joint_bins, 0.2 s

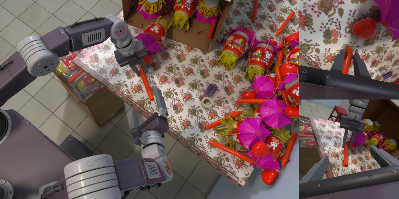R joints 36 20 135 87 63 161, 443 -178 923, 65 63 -42, 70 -27 66, 110. L joints -17 62 49 21 59 62, 579 -56 799, 10 -36 -93, 79 -53 29, 24. Torso joints 525. Camera 202 -347 1742, 30 19 -94, 61 -79 3

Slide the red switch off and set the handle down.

130 123 128 123 128 131 255 113 133 116 92 134 171 50 128
